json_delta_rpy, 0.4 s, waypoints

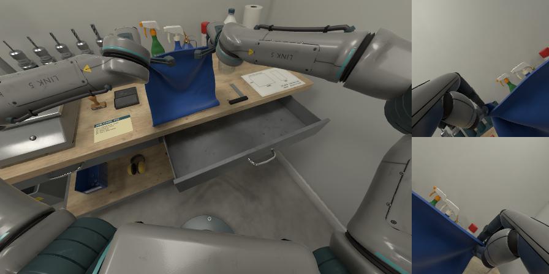R 696 48 384, 60 17 -78, 74 23 63, 0, tips 16 43 122, 22 54 121, 3 50 124, -12 48 120, -28 50 106. L 571 265 402, 59 30 -75, -67 -33 -67, 0, tips 17 -47 121, 16 -61 122, 7 -33 71, -8 -29 64, -17 -31 56. Camera 123 7 609, 58 6 -81, 10 -100 0

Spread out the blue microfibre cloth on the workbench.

{"right": {"position": {"x": 44.1, "y": 25.4, "z": -46.9}, "rotation": {"roll": 0.0, "pitch": -1.0, "yaw": 0.1}, "thumb": {"thumb_x": 7.3, "thumb_y": 42.6, "thumb_z": -31.0}, "index": {"index_x": -2.5, "index_y": -24.4, "index_z": -12.1}, "middle": {"middle_x": 3.5, "middle_y": -16.0, "middle_z": -8.9}, "ring": {"ring_x": 0.0, "ring_y": 0.2, "ring_z": -0.1}, "little": {"little_x": 0.1, "little_y": -0.2, "little_z": 0.5}}, "left": {"position": {"x": 44.7, "y": 25.7, "z": -48.2}, "rotation": {"roll": -1.1, "pitch": 1.0, "yaw": 0.0}, "thumb": {"thumb_x": 6.0, "thumb_y": -38.8, "thumb_z": -29.0}, "index": {"index_x": 9.0, "index_y": 41.1, "index_z": -22.0}, "middle": {"middle_x": 0.3, "middle_y": 0.8, "middle_z": -1.0}, "ring": {"ring_x": -0.9, "ring_y": -0.7, "ring_z": -0.8}, "little": {"little_x": 0.6, "little_y": 0.0, "little_z": 1.2}}}
